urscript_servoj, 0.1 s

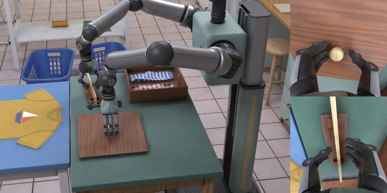R joints 112 10 -134 65 -66 39 -44, 638 -158 49, -10 -1 -100, -99 -14 10, 35, tips 0 -28 145, 23 25 147, 0 25 147, -23 26 147. L joints 116 27 -129 95 -66 19 -115, 565 213 35, -1 8 -100, 2 -100 -8, 55, tips 0 37 145, 23 -36 146, 0 -36 147, -23 -36 147. Torso joints 616. Base. Camera 612 1887 1191, -10 -85 -51, -99 12 -1
servoj([1.9489, 0.1716, -2.3364, 1.1428, -1.1465, 0.6875, -0.7722]) # right
rq_move(184) # right
set_thumb([0.000, -0.028, 0.145]) # right
set_index([0.023, 0.025, 0.147]) # right
set_middle([0.000, 0.025, 0.147]) # right
set_ring([-0.023, 0.026, 0.147]) # right
servoj([2.0286, 0.4627, -2.2542, 1.6576, -1.1530, 0.3320, -2.0036]) # left
rq_move(144) # left
set_thumb([0.000, 0.037, 0.145]) # left
set_index([0.023, -0.036, 0.146]) # left
set_middle([0.000, -0.036, 0.147]) # left
set_ring([-0.023, -0.036, 0.147]) # left
set_torso([0.616])
set_base([0.000, 0.000, 0.0000])

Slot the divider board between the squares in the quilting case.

servoj([1.9489, 0.1713, -2.3370, 1.1420, -1.1466, 0.6885, -0.7726]) # right
rq_move(195) # right
set_thumb([0.000, -0.024, 0.145]) # right
set_index([0.023, 0.022, 0.147]) # right
set_middle([0.000, 0.022, 0.147]) # right
set_ring([-0.023, 0.022, 0.147]) # right
servoj([2.0283, 0.4616, -2.2550, 1.6568, -1.1533, 0.3318, -2.0038]) # left
rq_move(155) # left
set_thumb([0.000, 0.034, 0.145]) # left
set_index([0.023, -0.032, 0.146]) # left
set_middle([0.000, -0.032, 0.146]) # left
set_ring([-0.023, -0.032, 0.146]) # left
set_base([0.000, 0.000, 0.0003])
